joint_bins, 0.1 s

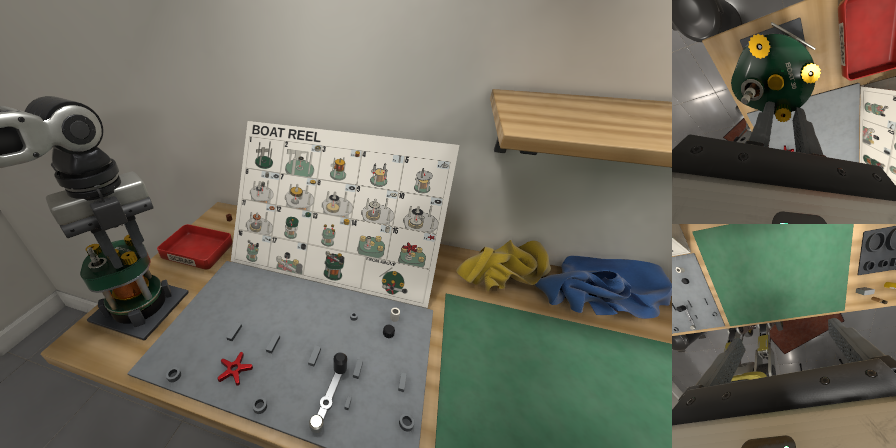R joints 131 64 -98 100 -66 115 -140, 370 -330 362, 0 0 -100, 0 -100 0, 110. L joints 110 72 -115 90 96 -84 72, 438 434 137, 0 0 -100, 82 -57 0, 26. Torso joints 418. Base. Head 13 36. Camera 125 20 481, 79 18 -58, 23 -97 0

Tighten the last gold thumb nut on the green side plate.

128 128 128 128 128 128 128 255 126 129 130 129 127 128 175 60 128 128 128 128 128 128
